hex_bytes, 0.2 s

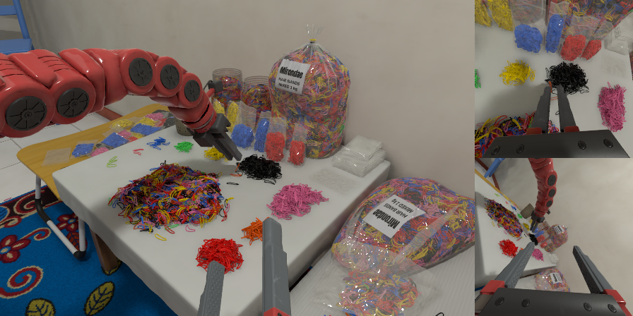R 3 259 244, 7 -7 100, 64 -76 -9, 80. L -13 391 680, 43 82 38, 85 -23 -47, 13. Camera 440, 0 51 86, 100 1 0

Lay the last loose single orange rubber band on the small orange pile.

80080080080080080000080C7DD885800800800D76
